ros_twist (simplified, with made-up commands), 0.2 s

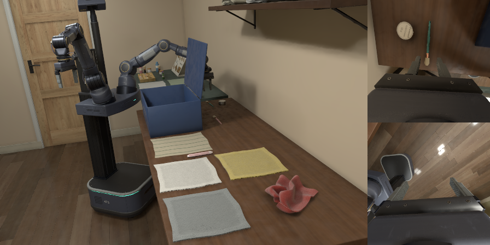R 182 -567 366, 0 0 -100, 0 -100 0, 110. L 655 334 113, 12 -16 -98, -79 -62 0, 42. Base. Camera 1507 -1918 711, -41 85 -33, 91 40 -8

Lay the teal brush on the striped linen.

right_twist: {linear: {x: 0.001, y: -0.002, z: -0.001}, angular: {x: 0.00, y: 0.00, z: 0.00}}
right_gripper: {position: 0.110}
left_twist: {linear: {x: 0.062, y: -0.057, z: -0.186}, angular: {x: 0.18, y: 0.12, z: 0.01}}
left_gripper: {position: 0.050}
cmd_vel: {linear: {x: 0.000, y: 0.000}, angular: {z: 0.00}}
